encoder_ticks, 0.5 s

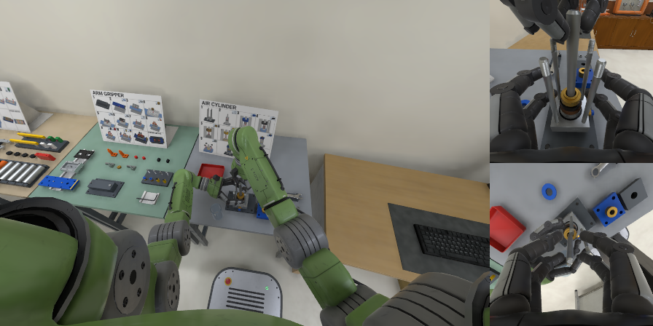R joints -34 0 69 37 130 135 -67, 472 68 183, -1 0 -100, -63 -78 1, 23, tips 19 -19 147, 18 20 146, -18 19 146, -18 -19 147. L joints 19 -3 38 37 115 -128 23, 459 82 102, 0 -97 -26, -100 0 0, 74, tips 18 45 147, 18 -45 147, -18 -30 146, -18 30 147. Torso joints 815. Base. Camera 106 12 832, 58 8 -81, 14 -99 0
1659,2046,2834,2470,3522,3586,1280,23,19,-19,147,18,20,146,-18,19,146,-18,-19,147,2259,2015,2480,2470,3361,590,2312,74,18,45,147,18,-45,147,-18,-30,146,-18,30,147,815,0,0,2048

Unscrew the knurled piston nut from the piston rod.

1652,2061,2860,2407,3552,3541,969,23,19,-19,147,18,20,146,-18,20,146,-18,-19,146,2259,2015,2480,2470,3361,590,2312,74,18,45,147,18,-45,147,-18,-30,146,-18,30,147,815,0,0,2048
